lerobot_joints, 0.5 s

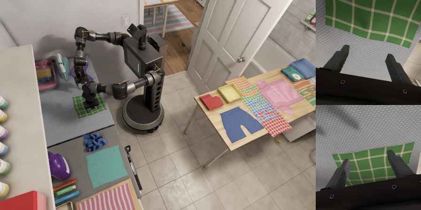R joints 112 16 -121 92 -61 17 85, 579 -146 927, 8 4 -100, -99 15 -7, 76. L joints 106 11 -113 74 -70 19 55, 622 124 928, 6 -6 -100, -99 15 -6, 76. Torso joints 679. Base. Camera 758 1024 2238, -40 -40 -83, -80 59 9
{"right_j1.pos": 112.4, "right_j2.pos": 15.8, "right_j3.pos": -121.3, "right_j4.pos": 92.1, "right_j5.pos": -60.8, "right_j6.pos": 17.0, "right_j7.pos": 84.6, "right_grip.pos": 69, "left_j1.pos": 105.5, "left_j2.pos": 11.4, "left_j3.pos": -112.7, "left_j4.pos": 74.3, "left_j5.pos": -70.4, "left_j6.pos": 18.6, "left_j7.pos": 55.4, "left_grip.pos": 69, "t1.pos": 678.9, "forward.pos": 0.0, "left.pos": 0.0, "turn_left.pos": 0.0}

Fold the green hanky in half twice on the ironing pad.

{"right_j1.pos": 111.1, "right_j2.pos": 14.9, "right_j3.pos": -121.5, "right_j4.pos": 90.5, "right_j5.pos": -60.5, "right_j6.pos": 16.9, "right_j7.pos": 84.2, "right_grip.pos": 69, "left_j1.pos": 104.6, "left_j2.pos": 10.1, "left_j3.pos": -113.2, "left_j4.pos": 72.9, "left_j5.pos": -70.3, "left_j6.pos": 18.5, "left_j7.pos": 55.2, "left_grip.pos": 69, "t1.pos": 678.9, "forward.pos": 0.0, "left.pos": 0.0, "turn_left.pos": 0.0}
